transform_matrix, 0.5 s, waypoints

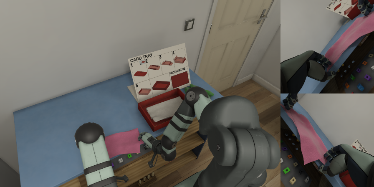R 467 -66 9, 44 9 -89, 87 18 45, 29, tips 12 19 105, 18 60 105, 3 60 105, -10 59 102. L 457 158 8, 45 -5 -89, -89 8 -45, 23, tips 12 -21 105, 17 -56 106, 3 -58 105, -11 -58 102. Base. Camera 8 190 911, 63 -33 -71, -46 -89 0
right matrix: -0.206 0.872 0.444 0.467 0.979 0.183 0.094 -0.066 0.001 0.454 -0.891 0.009; gripper: 0.029; thumb: 0.012 0.019 0.105; index: 0.018 0.060 0.105; middle: 0.003 0.060 0.105; ring: -0.010 0.059 0.102
left matrix: -0.094 -0.888 0.450 0.457 -0.996 0.081 -0.046 0.158 0.004 -0.453 -0.892 0.008; gripper: 0.023; thumb: 0.012 -0.021 0.105; index: 0.017 -0.056 0.106; middle: 0.003 -0.058 0.105; ring: -0.011 -0.058 0.102
base: 0.000 0.000 0.000

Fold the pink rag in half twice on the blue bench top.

right matrix: -0.205 0.873 0.443 0.466 0.979 0.183 0.094 -0.067 0.001 0.453 -0.892 0.009; gripper: 0.038; thumb: 0.012 0.014 0.104; index: 0.018 0.065 0.105; middle: 0.003 0.065 0.105; ring: -0.010 0.066 0.102
left matrix: -0.094 -0.888 0.451 0.458 -0.996 0.082 -0.046 0.158 0.004 -0.453 -0.892 0.008; gripper: 0.038; thumb: 0.013 -0.014 0.105; index: 0.017 -0.065 0.106; middle: 0.003 -0.065 0.105; ring: -0.011 -0.065 0.102
